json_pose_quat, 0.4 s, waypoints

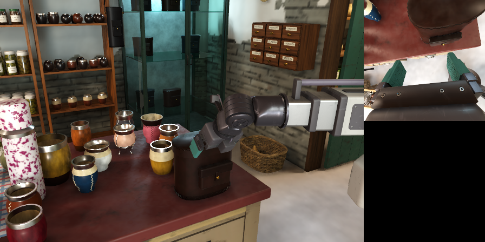R 472 323 258, 62 -17 -77, -26 -97 0, 94. Base. Camera -53 896 616, 70 -62 -34, -66 -75 0
{"arm": {"position": [0.472, 0.323, 0.258], "rotation": [0.046, 0.932, -0.123, 0.338], "gripper": 0.094}, "base": [0.000, 0.000, 0.000]}

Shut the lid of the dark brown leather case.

{"done": true}
